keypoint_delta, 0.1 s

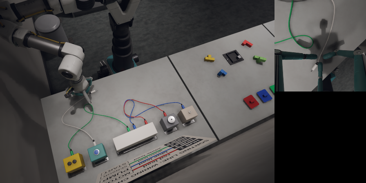R -243 908 394, 0 100 0, -55 1 84, 21, tips 0 -17 168, 15 8 167, -14 9 167. Base. Camera 910, 4 90 43, 100 -5 0

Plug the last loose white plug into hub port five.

R500502503496500505500499497i500500500m500500500 B500500500
